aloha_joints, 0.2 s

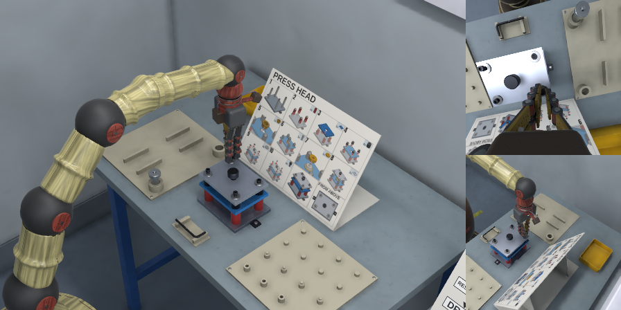R joints 6 23 16 65 0 76 -163, 705 -66 133, 0 0 -100, 38 92 0, 9. Torso joints 49. Base. Camera -514 -1050 1470, 59 47 -65, 62 -79 -1
[0.100, 0.402, 0.278, 1.138, 0.001, 1.320, -2.851, 0.07, 0.049, 0.000, 0.000, 0.000]

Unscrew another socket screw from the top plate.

[0.101, 0.402, 0.280, 1.139, 0.001, 1.318, -2.844, 0.19, 0.049, 0.000, 0.000, 0.000]
